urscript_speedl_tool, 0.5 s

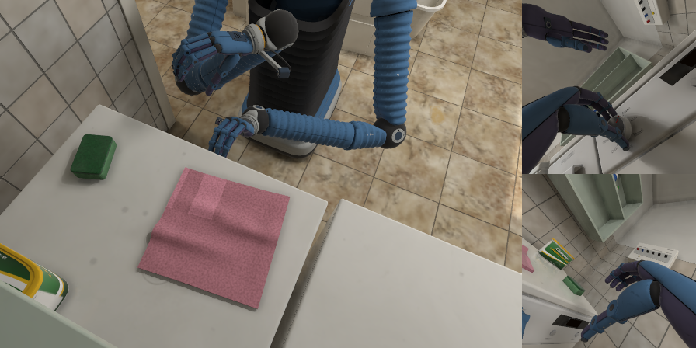R -135 588 539, -71 57 -41, -50 -82 -29, 90, tips 15 -11 143, 23 94 142, 6 94 142, -10 94 138. L -99 732 427, -42 1 -91, -4 100 2, 44, tips 14 -11 145, 23 -70 142, 6 -71 142, -11 -66 137. Camera 1508, 2 89 46, 100 -2 0

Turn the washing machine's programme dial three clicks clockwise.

speedl(in_tool([0.000, 0.000, 0.000, 0.00, 0.00, 0.00]), a=5) # right
rq_move(56) # right
set_thumb([0.000, 0.000, 0.000]) # right
set_index([0.000, 0.000, 0.000]) # right
set_middle([0.000, 0.000, 0.000]) # right
set_ring([0.000, 0.000, 0.000]) # right
speedl(in_tool([0.000, 0.001, 0.000, 0.00, 0.00, 1.76]), a=5) # left
rq_move(190) # left
set_thumb([0.003, 0.001, -0.002]) # left
set_index([-0.001, -0.003, 0.001]) # left
set_middle([0.000, 0.000, 0.000]) # left
set_ring([0.000, 0.000, 0.000]) # left
